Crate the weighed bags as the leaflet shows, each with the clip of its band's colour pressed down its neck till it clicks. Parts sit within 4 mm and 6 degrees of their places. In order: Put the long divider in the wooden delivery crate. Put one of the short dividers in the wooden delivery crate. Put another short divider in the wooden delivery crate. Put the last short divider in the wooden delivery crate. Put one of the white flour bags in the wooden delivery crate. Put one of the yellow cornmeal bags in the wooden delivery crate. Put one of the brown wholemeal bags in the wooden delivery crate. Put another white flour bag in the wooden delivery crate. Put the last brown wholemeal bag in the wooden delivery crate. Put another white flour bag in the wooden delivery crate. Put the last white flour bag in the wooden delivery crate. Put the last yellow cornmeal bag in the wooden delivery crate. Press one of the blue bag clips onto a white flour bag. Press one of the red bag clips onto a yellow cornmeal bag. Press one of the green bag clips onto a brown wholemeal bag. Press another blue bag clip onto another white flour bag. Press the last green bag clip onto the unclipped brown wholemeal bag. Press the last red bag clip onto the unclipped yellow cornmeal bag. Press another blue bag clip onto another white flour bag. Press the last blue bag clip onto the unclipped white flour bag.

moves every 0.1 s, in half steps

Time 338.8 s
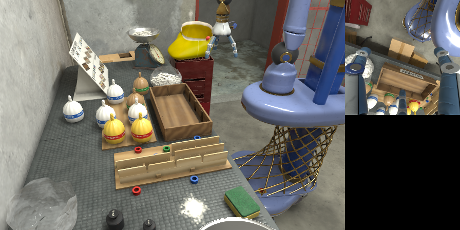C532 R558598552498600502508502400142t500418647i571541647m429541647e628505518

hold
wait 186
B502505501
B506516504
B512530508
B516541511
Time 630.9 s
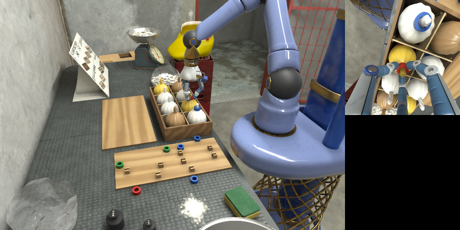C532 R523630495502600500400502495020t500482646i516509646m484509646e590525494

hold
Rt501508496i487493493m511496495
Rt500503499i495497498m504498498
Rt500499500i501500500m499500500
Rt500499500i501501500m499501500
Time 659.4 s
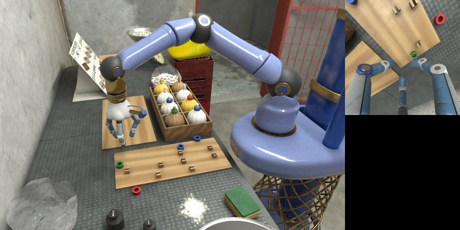C532 R458632422502600502417503444044t500470646i526515647m475515646e523551461

R471554446500504503500
R483550470
R494544490e486528496
R499532498
hold
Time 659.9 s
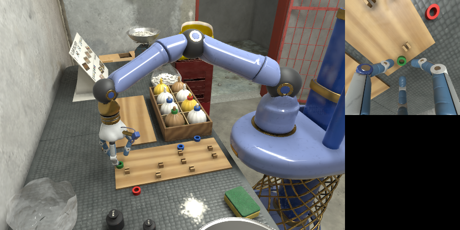C532 R454645414502600502416503446044t500470646i526515647m475515646e517560455

hold
hold
hold
hold
hold
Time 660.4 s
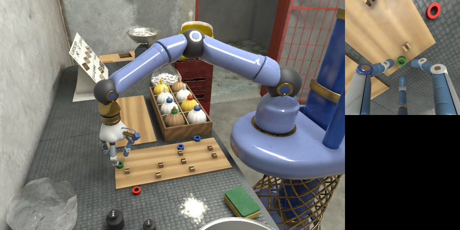C532 R454645414501600502416502446044t500470646i526515647m475515646e517560455

hold
hold
R503524503t500503500i497498500m502498500
R507544505t500505500i496497500m503498500
R504546505i496497500m503498500
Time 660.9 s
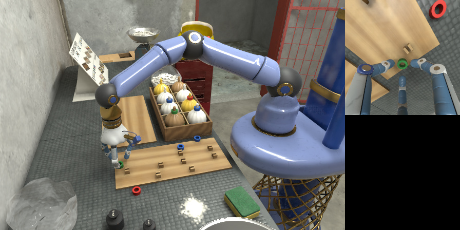C532 R454650415501600502416502446039t500473646i524514647m476514646e517561456

R500532503t500504500i496497500m504498500
R500516500t500504500i495498500
Rt500504500i495498500m504498500
Rt500504500i496498500
Rt500504500i496497500m504498500
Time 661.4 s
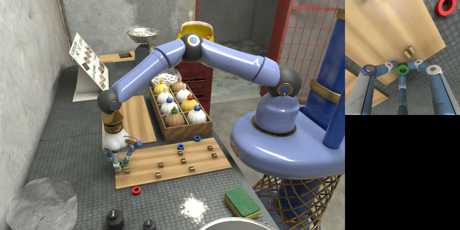C532 R455654415501600502416502446028t500479646i519511647m481511646e516563456

Rt500504500i496497500
Rt500504500i496497500m504498500
Rt500501500i499499500m501500500
Rt500505498i493496497m507496497
R498496501t500509495i487493493m512493493
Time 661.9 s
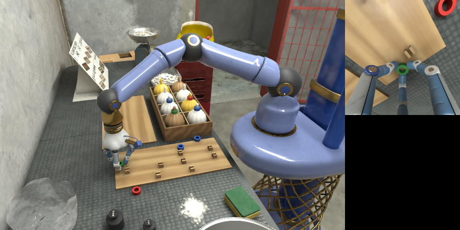C532 R455654415501600502416502446023t500481647i517509647m482510647e516563456

R500482503t500511494i484491491m515491492
R501464504i486492492
R506452510
R514444530500502500500e522464529
R524440553500504500500t500510496e531456547
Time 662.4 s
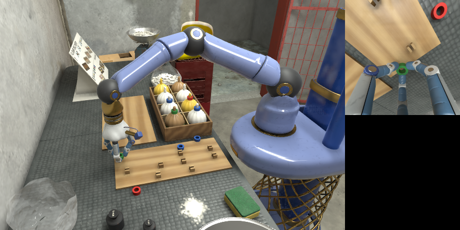C532 R456644418501600502416502446020t500482646i515508646m483509646e519557459

R532442575502506499500e541450557
R537448584
R540454591499504498500
R543458597499506498500
R541460599500506497500
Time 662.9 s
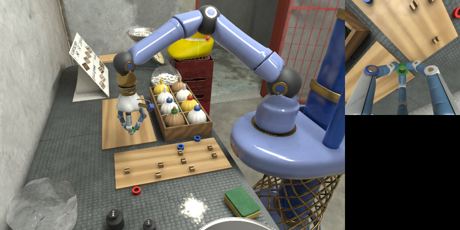C532 R466631440500600502413501450020t500482646i515508646m483509646e533543474

R540464597502506499500e558470550
R541468599502506499500
R541470599500506497500
R543470597499506498500i486494493
R544472599499506498500
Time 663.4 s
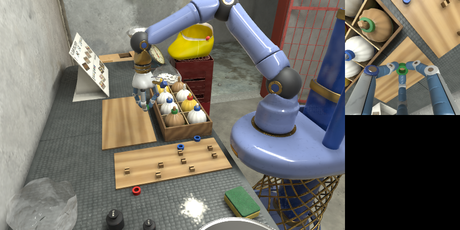C532 R477622466501600502411502455020t500482646i515508646m483509646e550535486

R544474599502506499500e558484535
R541476599502506499500e555490532
R543480597502506499500e552492527
R541482596502506499500
R543484600502506499500
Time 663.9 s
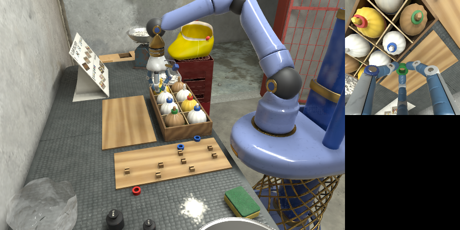C532 R489616492501600502409502460020t500483646i515508646m483509646e565532494

R545486603500506500500
R547488602500506500500
R546492598502506499500e538510526
R544494599502506499500
R544496599502506499500
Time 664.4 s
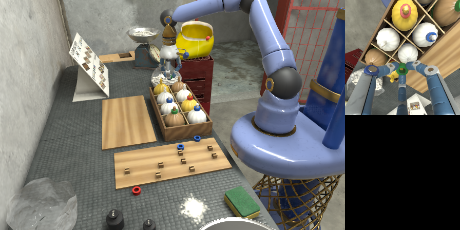C532 R501614519501600502406502465020t500483646i515508646m483509646e576533501

R541500599502506499500
R536506595500506500500
R531518584500504500500
R525526560502504499500e509528524
R516532534
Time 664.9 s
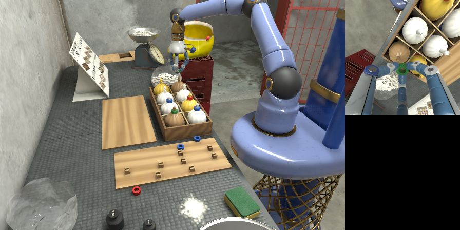C532 R510616541502600502405502469020t500483646i515508646m483509646e581539507

R509532514i487495494m515492492
R501520502
hold
hold
hold
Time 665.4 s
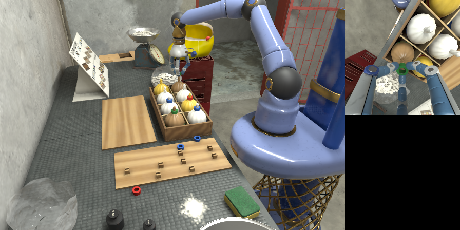C532 R511621543502600502405503469020t500483646i515509646m483510646e581541508

hold
hold
hold
hold
R502502496500500503500
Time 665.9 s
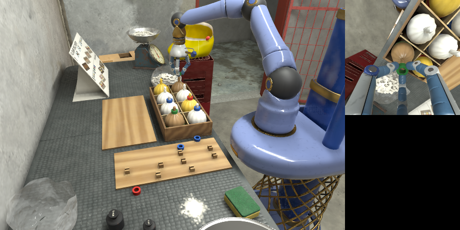C532 R511621543502600502405503470020t500483646i515509646m483510646e581541508

R505506493
R503510495500500503500
R502516499
R500522500
R500526500
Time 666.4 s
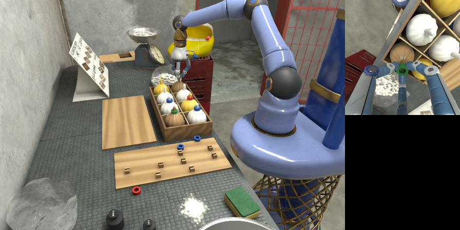C532 R512625542500600502405501470020t500483646i515509646m483510646e582541509

R500526500
R502526499
R500522500
R500518500
R500512500
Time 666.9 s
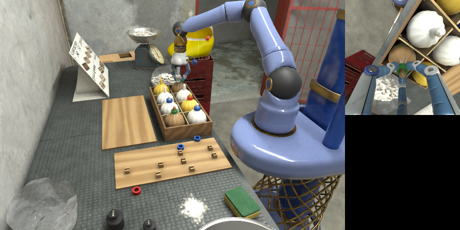C532 R512630542500600502405501469020t500483646i515509646m483510646e582543510

R502512499
R500504500
R500496500
R500492497
R500490497
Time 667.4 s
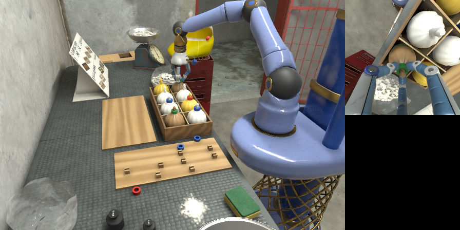C532 R512630542500600502405501469020t500483646i515509646m483510646e582543510

R500490497
R500494500t499509496i487495494m516491492
hold
hold
hold
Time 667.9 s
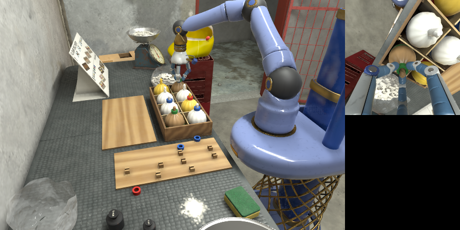C532 R512629542500600502405501469020t500483646i515509646m483510646e582542509

hold
hold
hold
R500504500
R500510500e504508507
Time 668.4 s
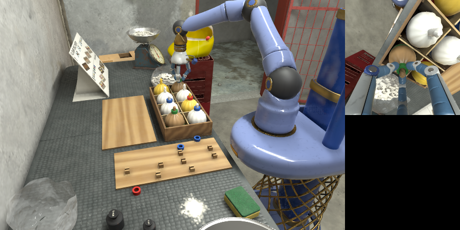C532 R512629542500600502405501470020t500483646i515509646m483510646e582543510

R500508500
hold
hold
hold
hold
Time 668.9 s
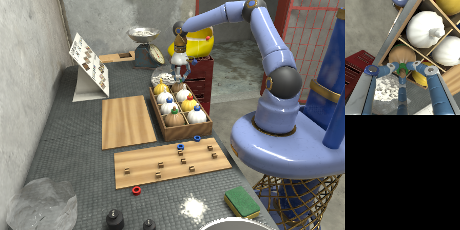C532 R512630542500600502405501469020t500483646i515509646m483510646e582543510

hold
hold
Rt499506497i491497496m511494495
Rt500501499i498499499m503499499
Rt500499500i501500500m499500500
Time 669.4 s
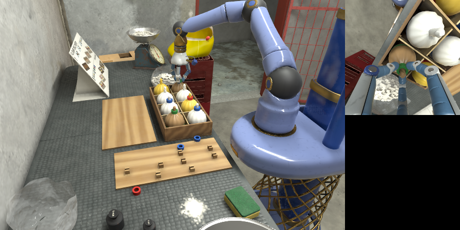C532 R512630542500600502405501469021t500483646i515509646m482510646e582543510

Rt500499500i501501500m499501500
Rt500498500i502501500m498501500
Rt500497500i502502500m498501500
R500502500t500493500i507504500m494503500
Rt500493500m495503500
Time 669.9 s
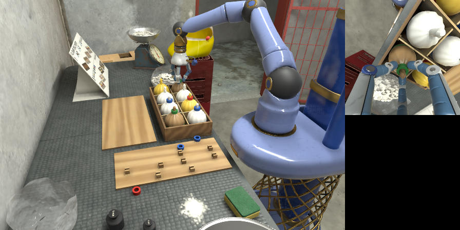C532 R512631542500600502405501470029t500478646i518511646m479512646e582544511

Rm497502500
Rt500497500
Rt500499501
R500498500
R500496500
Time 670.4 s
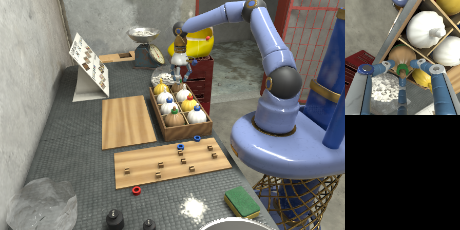C532 R512631542500600502405501469039t500473646i523514646m476514646e582544511

R500494500
R500486500
R500466500
R502448499
R499442490
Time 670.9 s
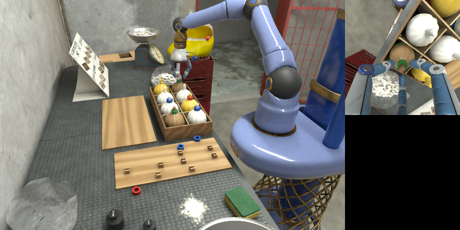C532 R512624542500600502405501470039t500473647i523514646m476514646e583541509

R495446475500498500500
R485456448500496500500
R478466421500494500500e497470474
R474476401499494498500e494470471
R474484391499494498500e489470468
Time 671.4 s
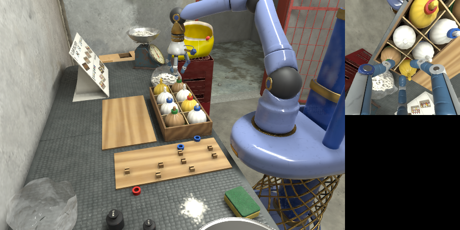C532 R508613526500600503406501466039t500473647i523514646m476514646e582532502

R474492386499492498500e486472468
R474496386499492498500e481476469
R477500392499492498500e478480471
R475504393498492501500e475484474
R475504390498494501500e471486472
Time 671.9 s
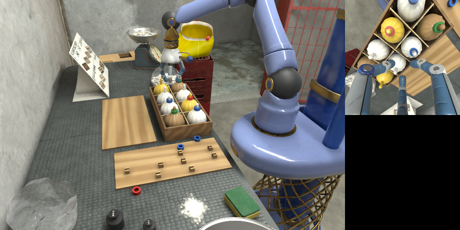C532 R501612497500600503409502460039t500473647i523514646m476514646e577526493

R473506387497494500500e466490472
R471508388499492498500e457496474
R470512390500492500500e452500475
R471512388498492501500
R471512385498492501500
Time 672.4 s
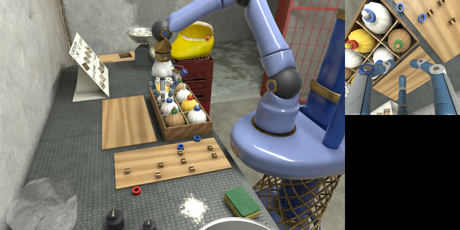C532 R493615467501600503411502454039t500473647i523514646m476514646e565524485

R473514387498494501500
R473516387499494498500e439514468
R471516388499492498500e436520468
R471516394498492501500e437522462
R471520391498492501500e437524456
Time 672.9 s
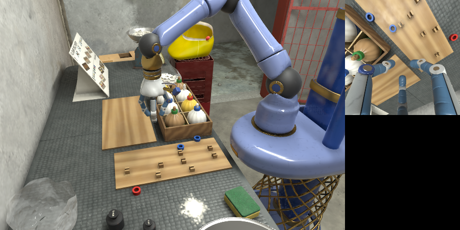C532 R485619438501600503415503448039t500473647i523514646m476514646e548528475

R472524393498494501500e438528451
R471528391498494501500e438532445
R472530393498492501500e440536441
R475532393498492501500e442540437
R476536397498494501500e446544436
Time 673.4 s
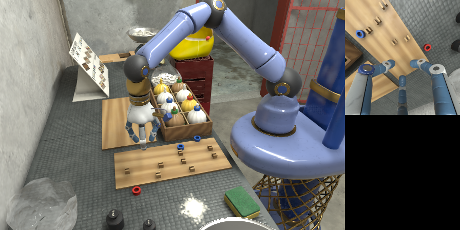C532 R478627409502600503418503443039t500473647i523514646m476514646e531537460

R476546400498494501500e449550430
R477554407500494503500e454552429
R481562425500494503500e461552441
R486562449e471546459
R491554476
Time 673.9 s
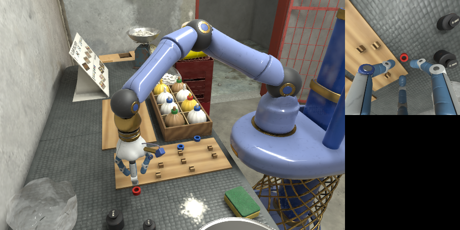C532 R473642387501600503421503439039t500473647i523514646m476514646e520551443

R496540495
R498522504
hold
hold
hold
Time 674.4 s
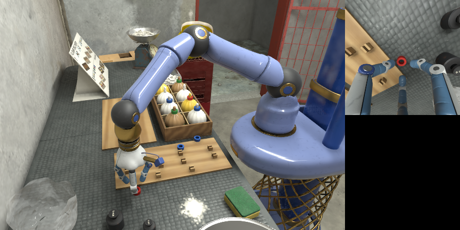C532 R472647387501600503421502439039t500473647i523514646m476514646e519554442

R500498500
hold
hold
hold
hold
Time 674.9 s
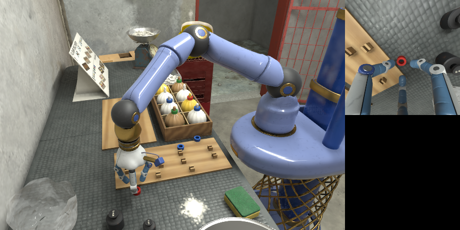C532 R472647387501600503421502439039t500473647i523514646m476514646e519554442

R503524503t500505500i497498500m504498500
R505546506
R504546505t500505500i497498500
R503530500t500505500i496498500m504498500
R500516500t500505500i497498500m504498500
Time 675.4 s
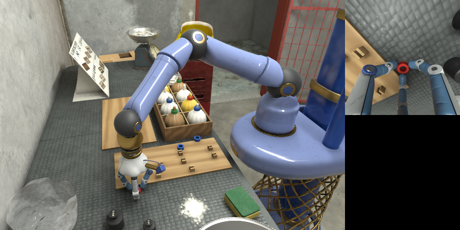C532 R473655387501600503421502439029t500479647i520512646m480512646e517557442

Rt500505500i496498500m504498500
Rt500505500i496498500m504498500
Rt500501500i496498500m499500500
R499504498500498500500t500504498i495497498m505497498
Rt500508496i490494495m511493495
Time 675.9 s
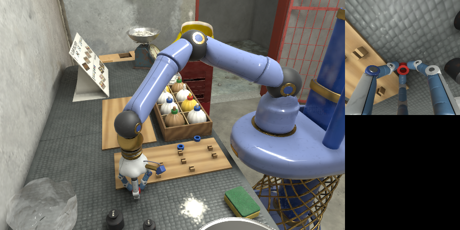C532 R473656387501600503421502439023t500482647i517510647m482510647e517557442

R500504500500500500500t500512494i486492492m516491491
R500502500
R500498500m515492492
R500490500m514492493
R500476500
